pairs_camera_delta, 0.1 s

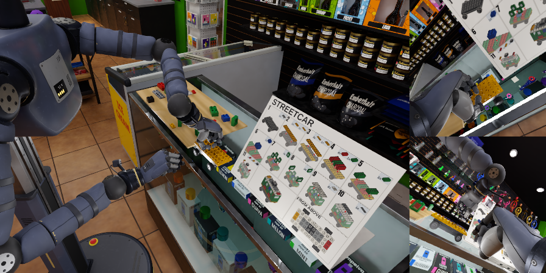R -77 90 915, 77 18 61, 45 -83 -32, 0, tips 21 44 80, 18 47 124, 6 43 74, -10 40 66, -22 39 60. L 21 43 988, 0 82 58, -86 29 -41, 0, tips 18 -37 107, 19 -56 108, 7 -44 75, -10 -40 66, -21 -39 59. Base. Camera 674, 0 -82 -58

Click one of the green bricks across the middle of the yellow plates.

R: position x=+0 y=+0 z=+0 thumb thumb_x=+0 thumb_y=+1 thumb_z=+0 index index_x=-1 index_y=+1 index_z=+1 middle middle_x=+0 middle_y=+0 middle_z=+0 ring ring_x=+0 ring_y=+0 ring_z=+0 little little_x=+0 little_y=+0 little_z=+0 | L: position x=-9 y=-11 z=+10 rotation rx=+0.0 ry=+0.0 rz=+0.1 thumb thumb_x=+0 thumb_y=+0 thumb_z=+0 index index_x=+0 index_y=+0 index_z=+0 middle middle_x=+0 middle_y=+0 middle_z=+0 ring ring_x=+0 ring_y=+0 ring_z=+0 little little_x=+0 little_y=+0 little_z=+0 | base forward=+0 left=+0 turn_left=+0.0
